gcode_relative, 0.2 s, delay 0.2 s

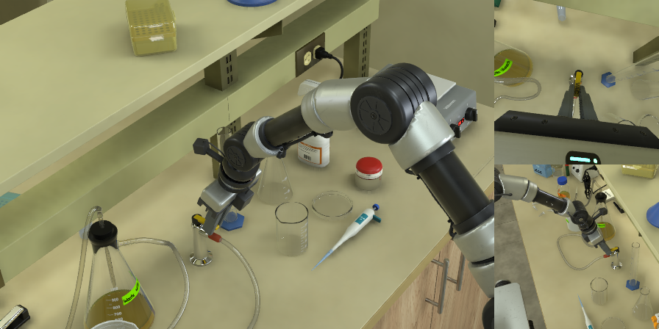R 692 -50 117, 42 -3 -91, 1 -100 3, 13. Camera -206 869 1209, 53 -61 -59, -78 -63 -5

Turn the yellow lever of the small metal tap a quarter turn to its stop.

G91 G1 X0.6 Y-4.0 Z-0.1 A-2.8 B0.5 C5.7 S0.0
